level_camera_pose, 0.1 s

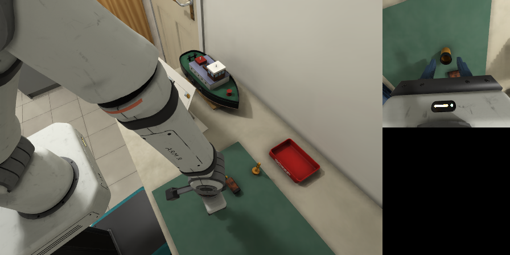R -6 582 145, 0 100 1, -36 -1 93, 52. Base. Camera 675, -8 82 57, 99 10 0
R498645286500600501464499593052 B500500500

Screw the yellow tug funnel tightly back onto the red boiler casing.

R499652286
